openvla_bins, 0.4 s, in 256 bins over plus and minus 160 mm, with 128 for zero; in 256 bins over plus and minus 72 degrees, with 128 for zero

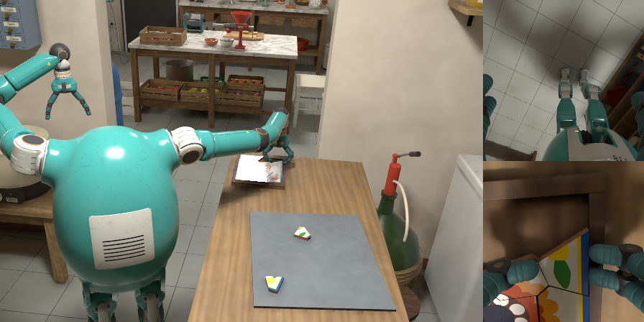R 165 10 2104, -3 89 46, 99 8 -9, 42, tips 0 -30 129, 12 30 131, -12 30 131. L -671 -185 1769, -4 89 46, 94 -11 31, 126, tips 0 75 145, 12 -74 147, -12 -74 147. Base. Camera 993, 4 -89 -46

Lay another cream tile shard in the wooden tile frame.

128 125 126 128 128 128 93 128 127 128 128 128 128 128 128 128 128 128 128 128 128 128 255 128 128 128 128 128 128 128 128 128 128 128 128
